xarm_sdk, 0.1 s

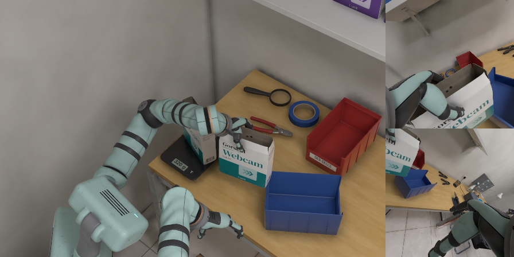R 466 41 331, 0 0 -100, 100 0 0, 81, tips 13 -10 103, 18 89 104, 3 89 105. L 570 351 315, 28 -18 -94, -51 -86 1, 48, tips 12 -11 105, 17 -72 106, 3 -72 105. Camera 445 -734 1674, -2 65 -76, 100 -6 -7
right.set_servo_cartesian([466.0, 41.2, 331.1, -179.8, 0.2, 90.0])
right.set_gripper_position(850)
right.move_thumb(12.6, -10.2, 103.3)
right.move_index(17.8, 89.0, 104.3)
right.move_middle(3.4, 89.5, 105.3)
left.set_servo_cartesian([570.1, 351.4, 314.8, 179.1, -19.3, -30.4])
left.set_gripper_position(509)
left.move_thumb(12.2, -10.8, 104.6)
left.move_index(17.2, -71.6, 105.5)
left.move_middle(3.0, -71.8, 105.3)

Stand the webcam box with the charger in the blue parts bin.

right.set_servo_cartesian([466.0, 40.4, 331.1, -179.9, 0.0, 90.1])
left.set_servo_cartesian([617.1, 331.4, 316.4, 179.8, -20.0, -24.9])
left.set_gripper_position(352)
left.move_thumb(14.3, -38.0, 98.5)
left.move_index(17.1, -53.7, 103.5)
left.move_middle(3.2, -60.9, 103.4)
